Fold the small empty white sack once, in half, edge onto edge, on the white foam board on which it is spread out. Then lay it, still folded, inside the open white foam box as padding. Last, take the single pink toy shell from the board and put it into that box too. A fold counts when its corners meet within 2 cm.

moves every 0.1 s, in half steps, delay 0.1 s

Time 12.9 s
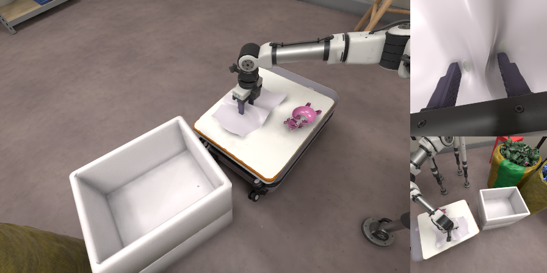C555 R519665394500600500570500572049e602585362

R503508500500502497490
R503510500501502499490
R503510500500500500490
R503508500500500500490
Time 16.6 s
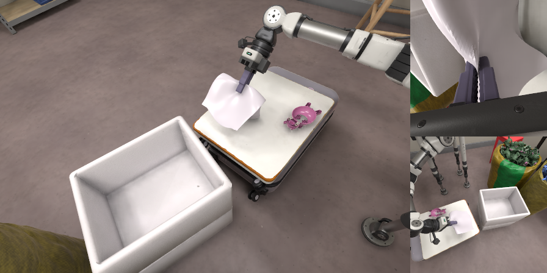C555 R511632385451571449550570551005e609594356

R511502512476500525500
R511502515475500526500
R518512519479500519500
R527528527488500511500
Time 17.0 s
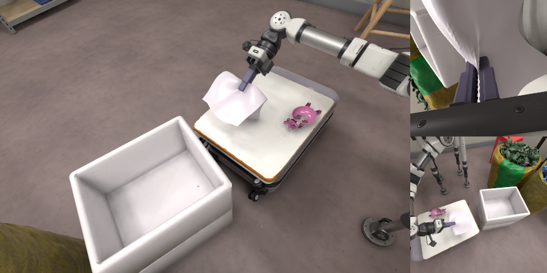C555 R513632387441554440538584539005e607600354

R530544532499500501500
R531554534506500495500e490492507
R531558531512500489500e494488508
R529560528515500486500e495492507
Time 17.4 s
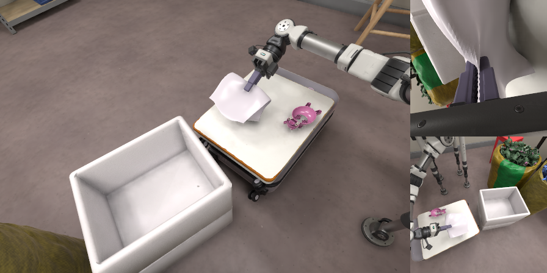C555 R519641393440550438535586536005e604601354

R522558524519500482490e498494504
R519552521522500480500e506492503
R516544518524500475500
R514538515525502474500
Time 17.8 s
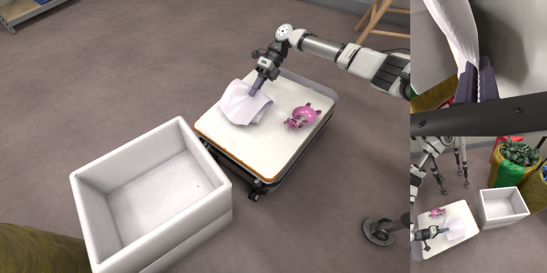C555 R524653399447565445545576547005e603599355

R511530512528500474500
R509524510528500474500
R508518509526500476500
R505514506526500476500e515474508
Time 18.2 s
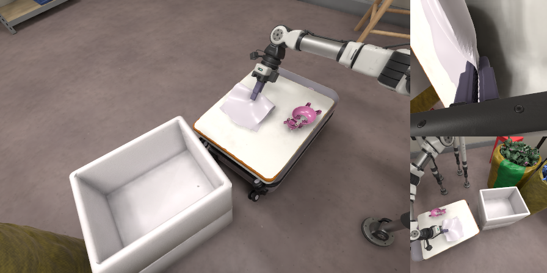C555 R527660401461583460558556559004e607597355

R504510504526500476500
R503506503525500474500
R503506503525500474500
R503504503527500473500
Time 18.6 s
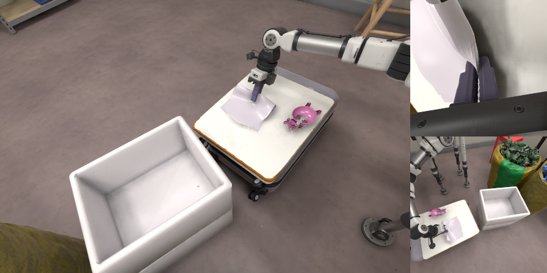C555 R528662402474593475565536567004e609591357

R503504503528500474500
R503504503528500474510e487472515
R505506506519500480500
R511506509509500489525
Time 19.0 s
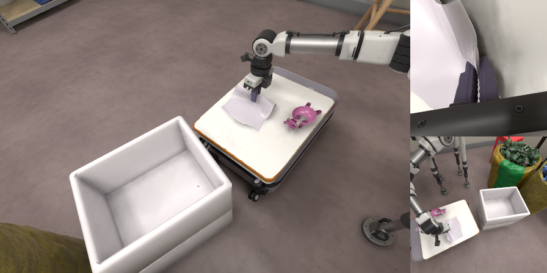C555 R528662403495600496569506572005e608586360

R514508512
R512504513500500500529
R511502512
R512504510500500500517
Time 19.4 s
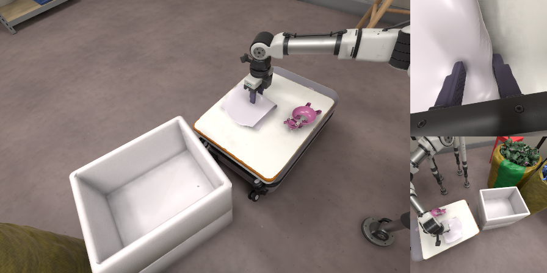C555 R530663405499600500570500572043e607585360

R514504512
R512504513500500500516
R512502513
R512504513
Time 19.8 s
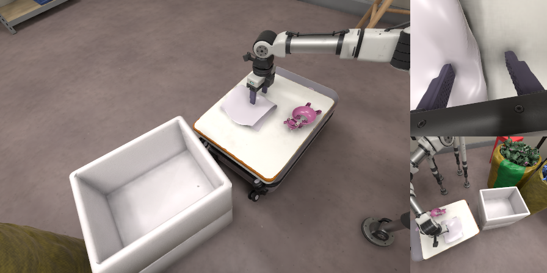C555 R533664408499600500570500572074e608585360

R509502510
hold
hold
hold
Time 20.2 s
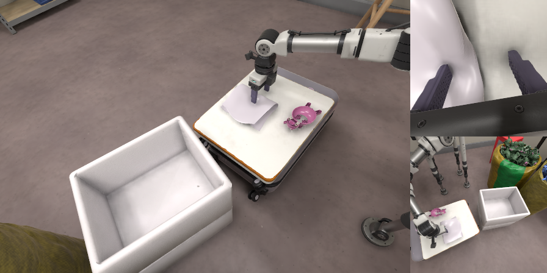C555 R535664410499600500570501572075e608585360

R500500492
R501500486e506494500
hold
hold
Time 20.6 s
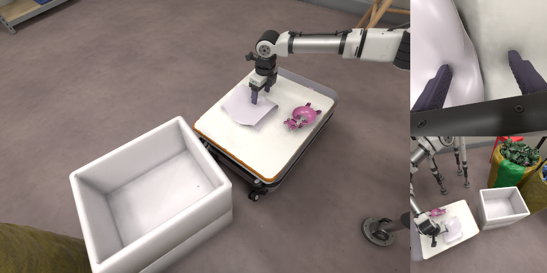C555 R535664408499600500570500572075e609585359

hold
R499502493500500500492
R499502487500500500484
R499500484
R499500484500500500476
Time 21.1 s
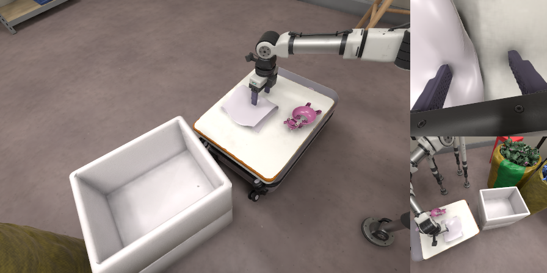C555 R535664407499600500570500572074e610585359

R501500486
R501500486
hold
hold
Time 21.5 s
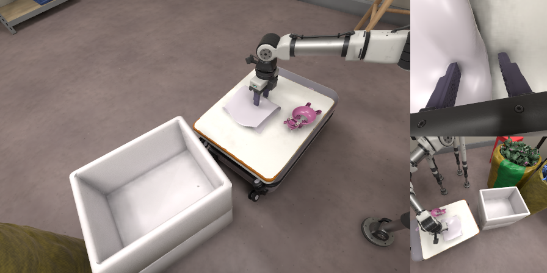C555 R535664403499600500570500572050e611585358

hold
R500494500
R500490500
R500488500
